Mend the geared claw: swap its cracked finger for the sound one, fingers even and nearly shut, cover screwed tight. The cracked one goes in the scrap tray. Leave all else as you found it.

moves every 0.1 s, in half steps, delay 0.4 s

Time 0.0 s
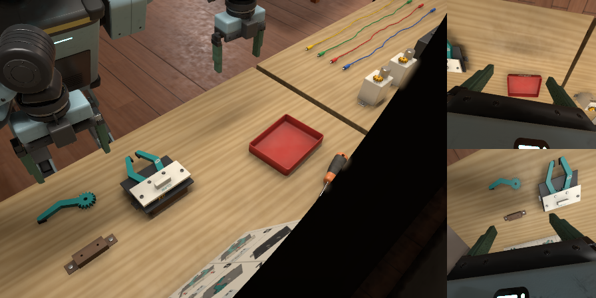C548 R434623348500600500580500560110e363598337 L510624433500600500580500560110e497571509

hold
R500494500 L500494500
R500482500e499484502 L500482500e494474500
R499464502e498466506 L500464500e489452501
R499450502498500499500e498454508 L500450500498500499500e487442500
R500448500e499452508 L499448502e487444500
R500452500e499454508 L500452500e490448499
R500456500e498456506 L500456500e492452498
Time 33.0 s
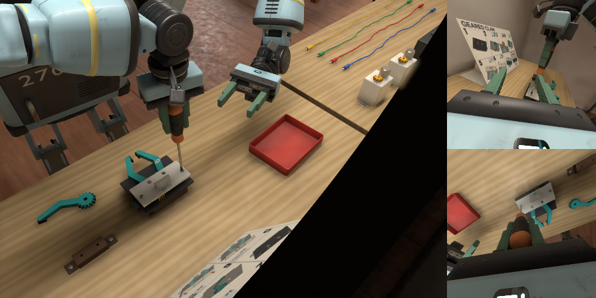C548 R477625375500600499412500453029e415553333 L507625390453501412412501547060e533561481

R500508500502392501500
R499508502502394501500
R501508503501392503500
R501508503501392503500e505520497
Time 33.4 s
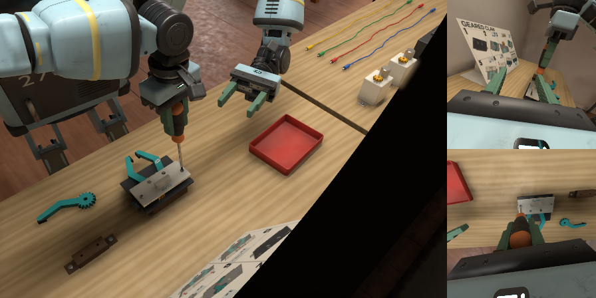C548 R477625375500600499445499417029e416557331 L507625390453501412412501547060e533561481

R499508502501394503500
R499508502501394503500
R497506501501392503500
R498506499501392503500
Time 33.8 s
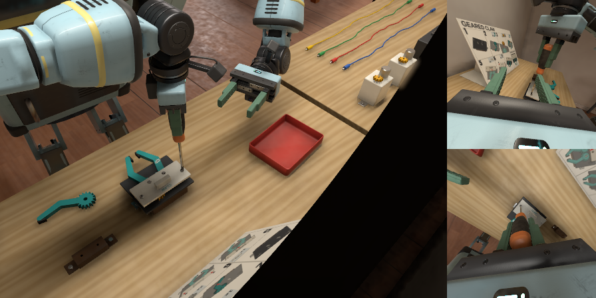C548 R478625375501600499520499402029e416562329 L507625390453501412412501547060e533561481

R498506499501392503500
R497502503500394500500
R497502503500394500500e503510499
R497502503499394502500
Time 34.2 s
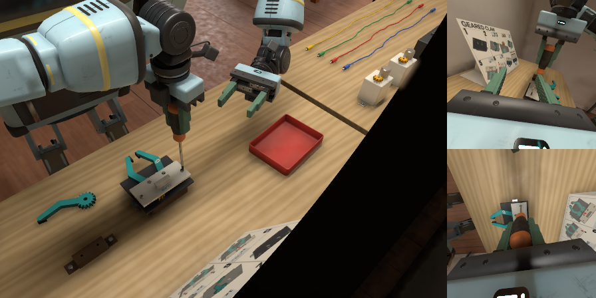C548 R478625376501600499578499437029e417566329 L507625390453500412412501547060e533560481

R498502499501394503500
R496504499501394503500
R496504501499394502500
R499502502499394504500
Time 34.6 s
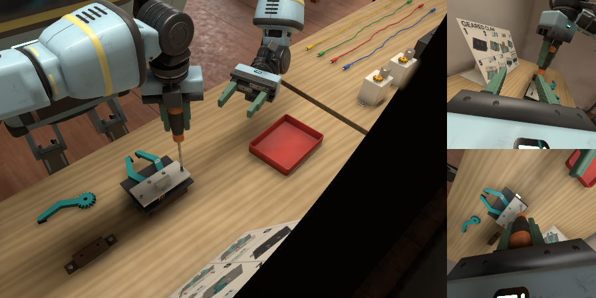C548 R478626376502600500598499521029e417569328 L507625390453501412412501547060e533561481

R497502501499396504500e505506504
R496502499499394502500
R496502499499396502500
R497502497499416502500
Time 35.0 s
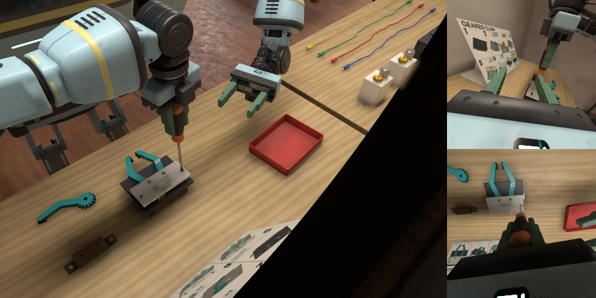C548 R477626376502600501562499578029e417573327 L507625390453500412412501547060e533561481

R501502498499440504500
R499502497499468502500
hold
hold
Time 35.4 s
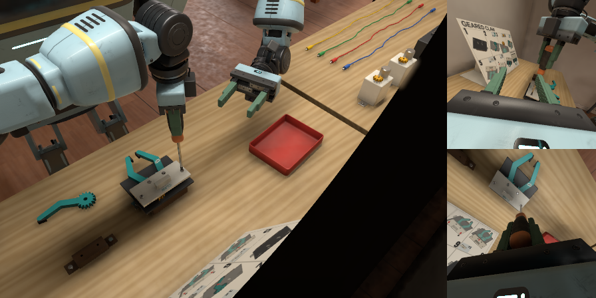C548 R477626376501600500488500599029e418575326 L507625390453500412412501547060e533561481

hold
R498498499
R498494499
R499490497
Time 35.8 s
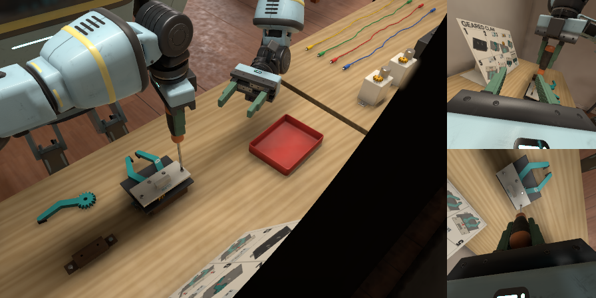C548 R477626376501600501453499588029e417576326 L507625390453500412412501547060e533560481

R499488497
hold
R502496501500502500500
R502500501500522500500
R501500503500546500500
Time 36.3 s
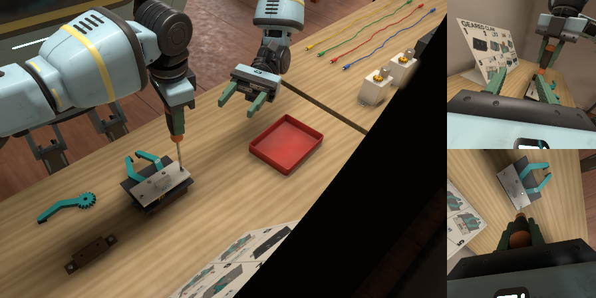C548 R477625376500600501453500588029e417575326 L507625390453500412412501547060e533561481

R501500503500572500500
R502500501500592500500
R502500501500602500500e499482504
R502500501500606500500
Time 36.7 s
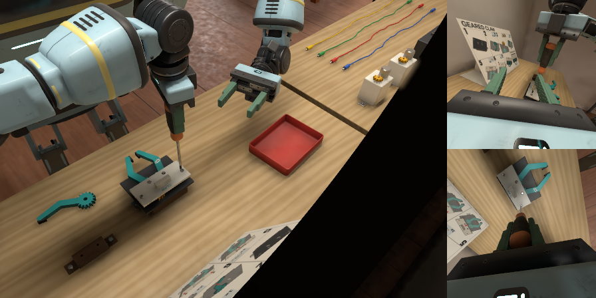C548 R477624376500600500459500591029e418575327 L507625390453500412412501547060e533561481

R502500501500606500500
R501502503500606500500
R503498499500606500500
R503498499500606500500
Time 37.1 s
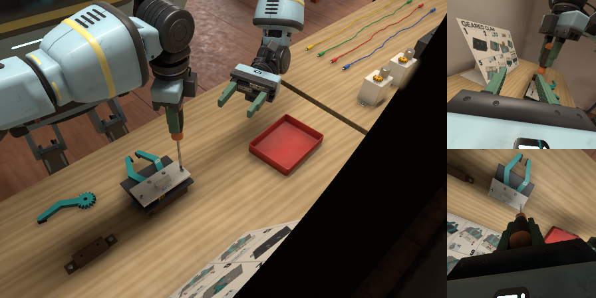C548 R477624376500600500521500598029e418572327 L507625390453500412412501547060e533561481

R499498497501606498500
R499500497501604498500e497480503
R503500497500604500500
R503498499500606500500 L500500500
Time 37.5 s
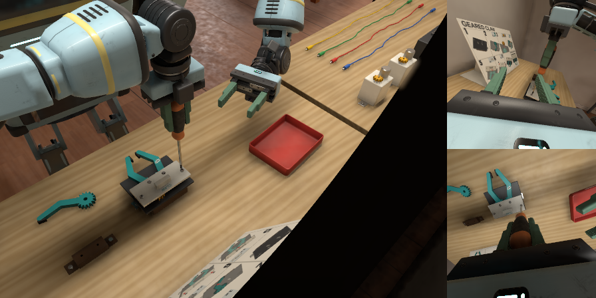C548 R478624376500600500584500554029e418570328 L507625390453500412412501547060e533561481

R501498498500606500500
R499500497500606500500
R501500498500606500500
R499500497500604500500e496476505
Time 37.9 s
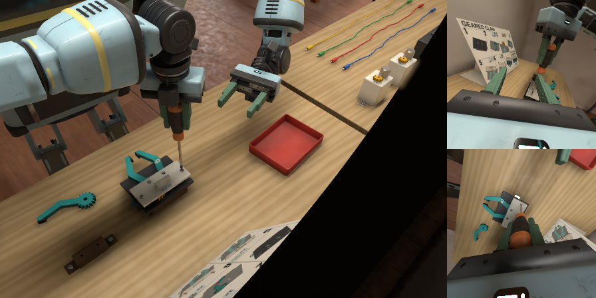C548 R478625376500600500598500479029e417566328 L507625390453501412412501547060e533561481

R498500499500604500500
R497498501498606499500
R496500501500606500500
R499498497500606500500
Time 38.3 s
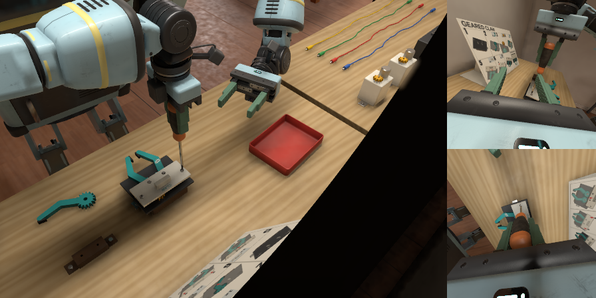C548 R478624375500600500554499416029e417563329 L507625390453501412412501547060e533561481

R498498499500606500500e494472511
R497498501500602500500
R497498501500584500500
R497498501500560500500
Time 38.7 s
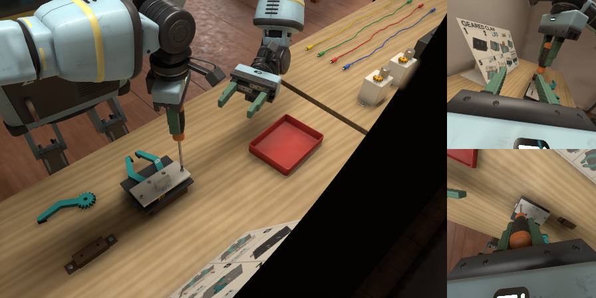C548 R478624375500600499479499402029e416558331 L507625390453500412412501547060e533561482

R498500499500532500500
hold
R500500500500502500500
hold
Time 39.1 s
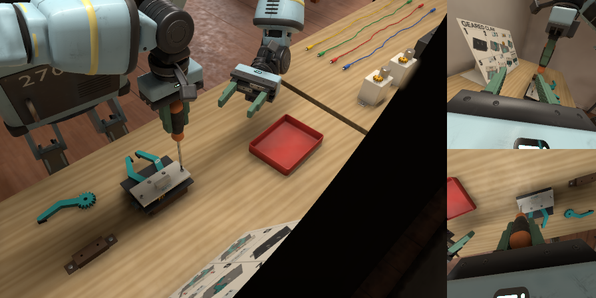C548 R477624375500600500423499436029e415553333 L507625390453500412412501547060e533561481

hold
R499502502
R501504503
R501506503
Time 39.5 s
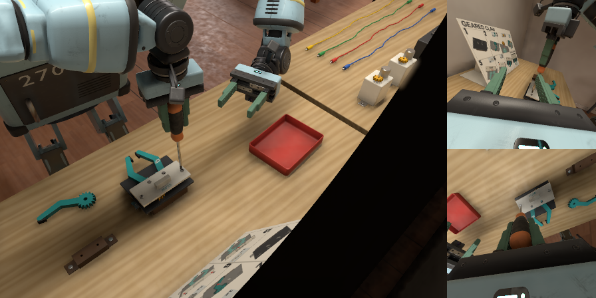C548 R477624375499600500412499453029e415552333 L507625390453500412412501547060e533561481

R502508501
R500508500
R500506500
hold
R503502499500496500500
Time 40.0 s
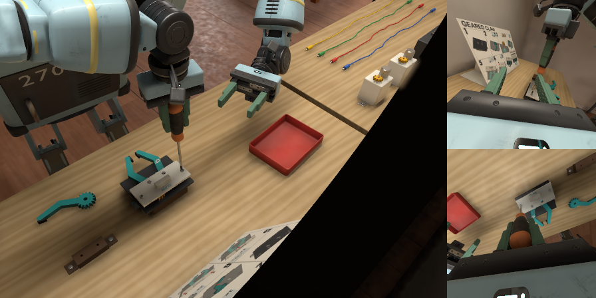C548 R477625375499600500412499453029e415552333 L507625390453501412412501547060e533561481

R503504499500478500500
R501504503498456499500
R498504499499428497500
R501504498501406498500
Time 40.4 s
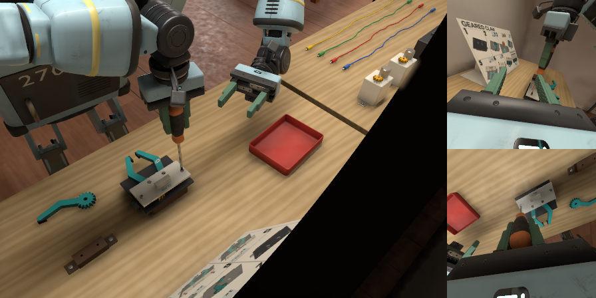C548 R477626375499600500412499453029e415553333 L507625390453500412412501547060e533561481

R503504497502394501500
R504506501500394500500
R504506501500394500500e504520495
R503504503500392500500
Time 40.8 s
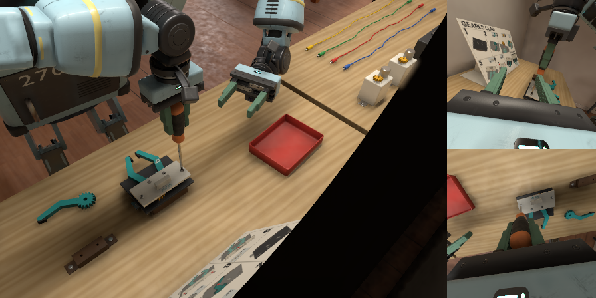C548 R477626376500600499431499428029e416555332 L507625390453500412412501547060e533561481

R504504501502392501500
R502504501503392499500
R499504502503394499500
R499504502503394499500
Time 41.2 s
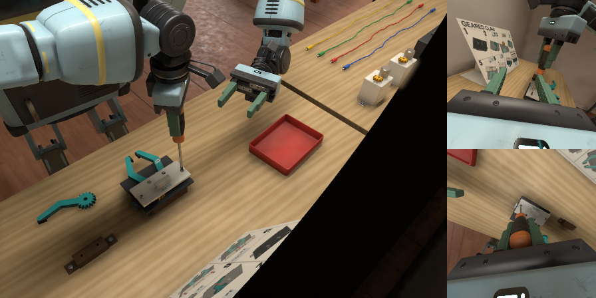C548 R478626376500600499501499400029e417560331 L507625390453501412412501547060e533561481

R501504503502392501500e503518497
R501504503502392501500
R499504504502394501500
R499504504502394501500
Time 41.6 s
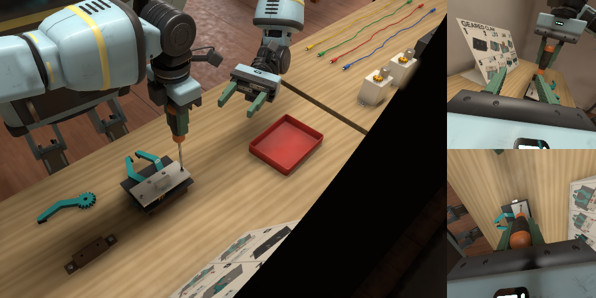C548 R478626376500600499571499430029e417564329 L507625390453501412412501547060e533561481

R501504504501394503500
R499504504501392503500e501514498
R496504501502392501500
R498504499504394501500
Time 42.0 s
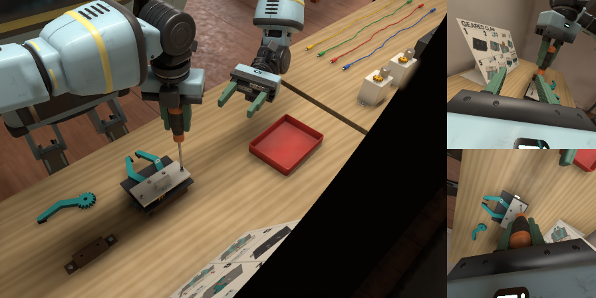C548 R478626376501600499600499491029e418568328 L507625390453500412412501547060e533561481

R497504501501394503500
R497504501499394502500
R497504501499394502500
R500504500501398503500
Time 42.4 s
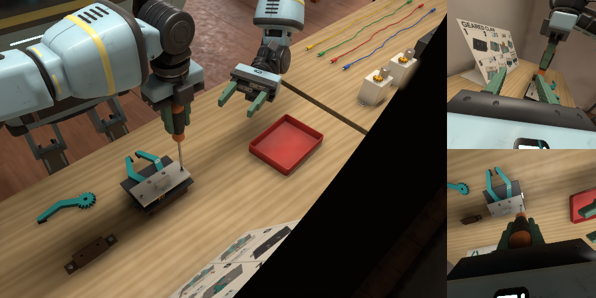C548 R477626377501600499570500572029e418570328 L507624390453500412412501547060e533561482

R501504498501414503500
R501506498501438503500
R498506499500468500500
R498506499500488500500
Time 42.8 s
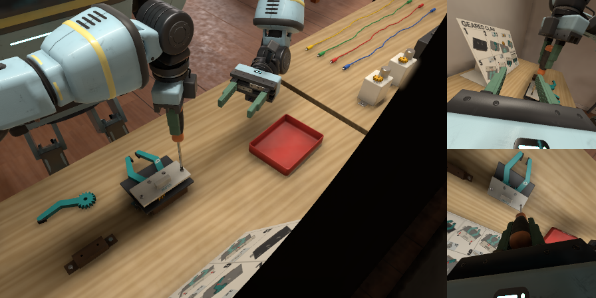C548 R477626376501600500499500600029e418574327 L507625390453500412412501547060e533561482

hold
hold
R500502500
R500498500
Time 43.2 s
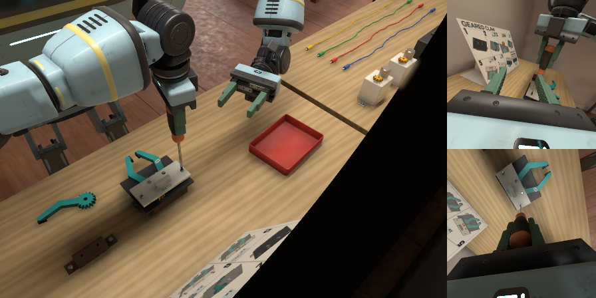C548 R477626376500600500455500589029e418575327 L507625390453500412412501547060e533561482

R500492500
R498488499
hold
R500496500500504500500
R500498500500522500500
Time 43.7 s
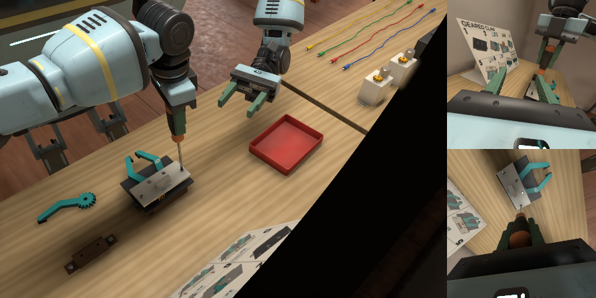C548 R477626376500600500452500588029e418575327 L507625390453500412412501547060e533561482

R502498501500546500500
R502500501500574500500e499486502
R502500501500594500500
R502500501500602500500
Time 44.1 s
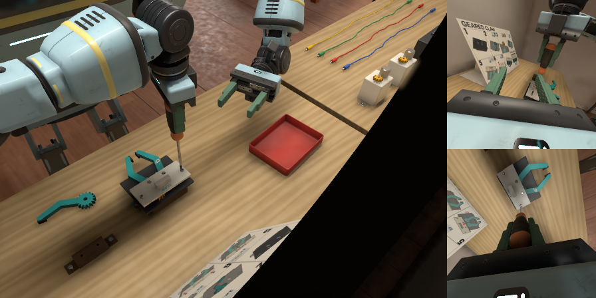C548 R477624376500600500453500589029e418574327 L507625390453500412412501547060e533561482

R502498501500604500500
R502500501500604500500
R504500499500606500500
R500500500501606498500e497482503
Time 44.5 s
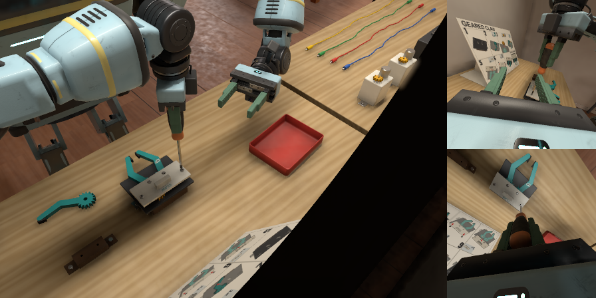C548 R477625376500600500502500600029e418572327 L507625390453501412412501547060e533561481

R498500499501604498500
R503500499500606500500
R501506496501606503500
R500498500500606500500e497478503
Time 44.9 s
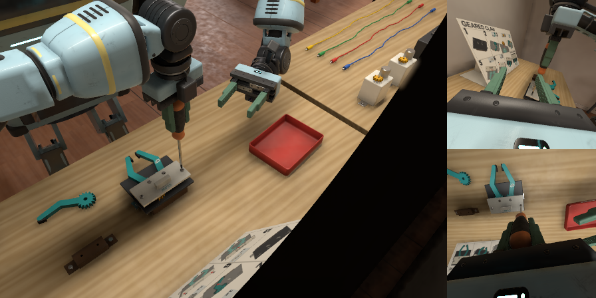C548 R478624377500600500565500576029e418570328 L507625390453501412412501547060e533561481

R497498501499604497500
R500498500498606499500
R501500498500606500500
R501500498500606500500e496478505
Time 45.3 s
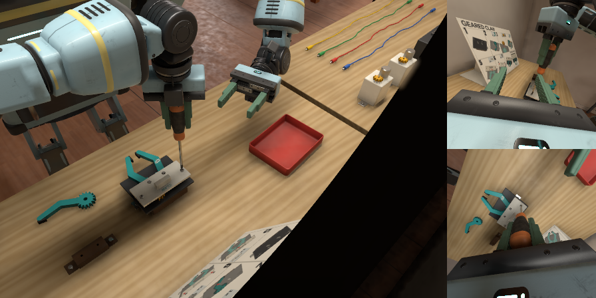C548 R478625376500600500600500498029e418567329 L507625390453500412412501547060e534561482

R497498497501604498500
R501498498500604500500
R500498500500606500500
R498500499500606500500e494472511
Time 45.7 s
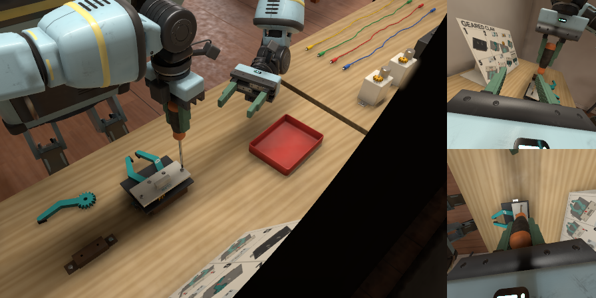C548 R478625376500600499569499428029e417563330 L507625390453501412412501547060e534561482

R498498499500606500500
R496498501500606500500
R499494504498602499500
R497502501500584500500
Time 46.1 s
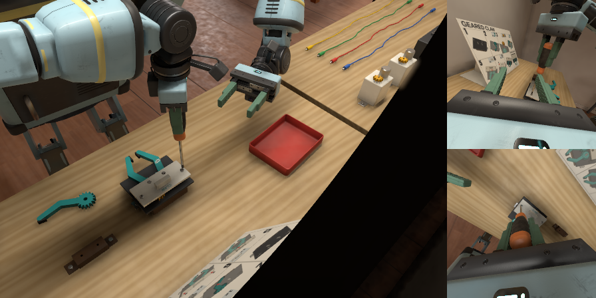C548 R478624376500600499499499400029e416559331 L507625390453500412412501547060e534561482

R500500500500560500500
R500500500500532500500
R500498500500510500500
hold
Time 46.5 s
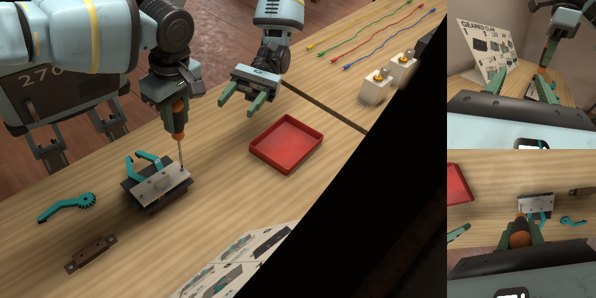C548 R477624376500600499429499430029e415552333 L507625390453501412412501547060e533561482

hold
R499502497500500500500
R497502495
R499504496
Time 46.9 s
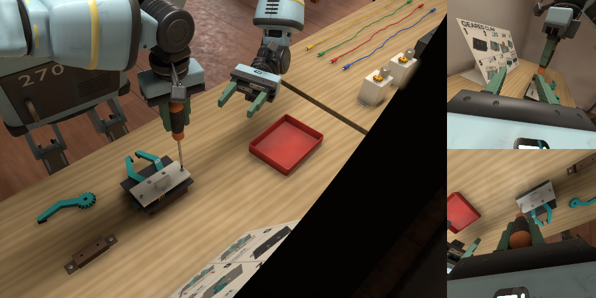C548 R477624376500600499412499453029e415551334 L507625390453500412412501547060e533561482

R501506498
R500508500
R498506499
R498508499
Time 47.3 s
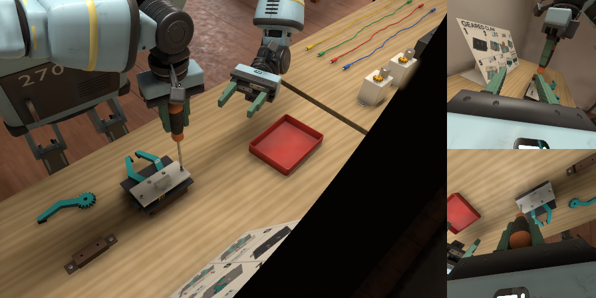C548 R477625375500600499412499453029e415551334 L507625390453500412412501547060e533561482

R498510499500496500500
R498510499500478500500
R502510501499456502500
R502510501499428502500
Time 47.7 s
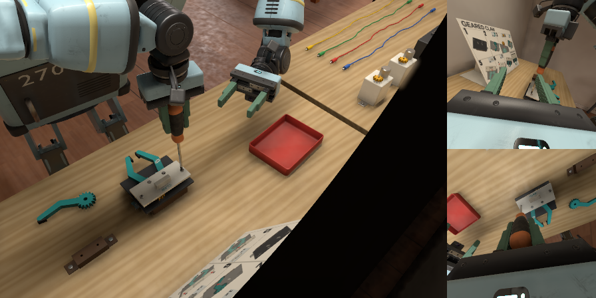C548 R477625375500600499412500453029e415551334 L507625390453500412412501547060e533561482

R502510501499406502500
R499510497502394501500e502526488
R499510497502392501500
R500510500499392502500
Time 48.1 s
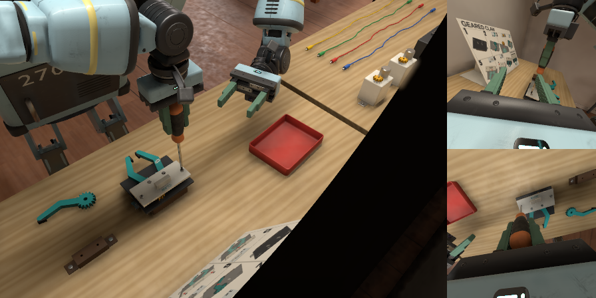C548 R477625375500600499421500439029e415552333 L507625390453501412412501547060e533561482

R500510500499392502500
R498510499499394502500
R498510499499394502500
R500510500499394504500e505522497
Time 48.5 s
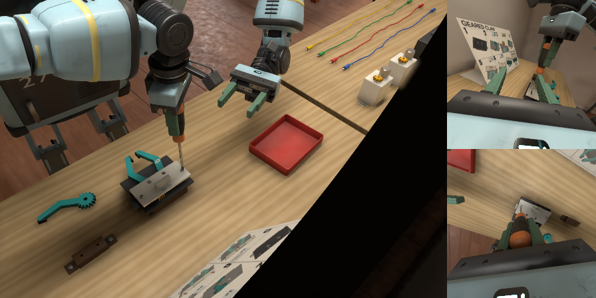C548 R478625375501600499491500400029e415557331 L507625390453501412412501547060e533561481

R501510498499392504500
R498510499497392501500
R498510499497394501500
R498510499497394501500e506516500
